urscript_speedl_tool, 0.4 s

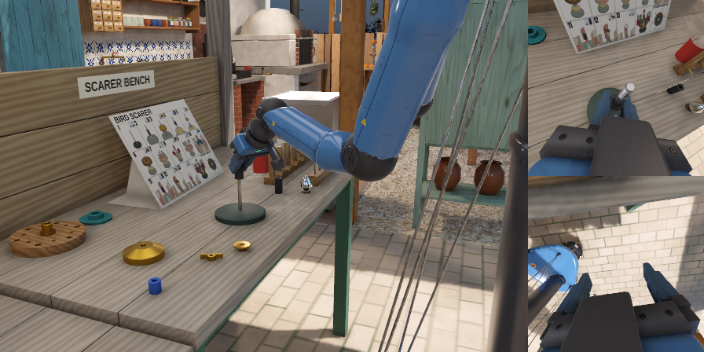R 419 339 1641, 0 100 0, 34 0 94, 94. L -73 322 1232, -41 71 57, 81 0 59, 22. Base. Camera 464, 0 27 96, 100 2 0

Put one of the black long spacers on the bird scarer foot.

speedl(in_tool([0.000, 0.000, 0.000, 0.00, 0.00, 0.00]), a=5) # right
rq_move(0) # right
speedl(in_tool([-0.021, 0.000, 0.016, 0.00, 0.00, 0.00]), a=5) # left
rq_move(222) # left
set_base([0.000, 0.000, 0.000])
